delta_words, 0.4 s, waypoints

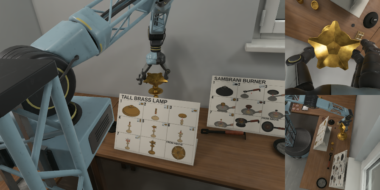R 39 560 1138, -5 100 -9, -100 -5 -3, 87, tips 0 -57 176, 30 94 176, 0 53 178, -30 106 172. Camera 805, -4 50 86, 100 7 0

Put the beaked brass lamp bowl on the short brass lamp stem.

R left 1 up 1 open 1t500499500i500501500m500500501r500501500
